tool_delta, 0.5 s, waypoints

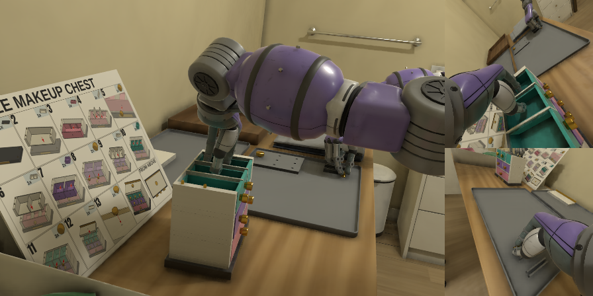R 358 401 1097, 12 95 -28, -92 0 -40, 0, tips 15 35 125, 16 57 125, 6 43 74, -10 41 66. L 18 289 735, -12 99 3, -22 0 -98, 24, tips 15 -27 124, 21 -66 125, 4 -66 125, -13 -67 122. Base. Camera 426, 3 32 95, 100 -9 0

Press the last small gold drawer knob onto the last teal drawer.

R505499501500500500499t500502499i499499500m500500500r500500500 L500500500500500500501t500500500i500500500m500500500r500500500 B500500500
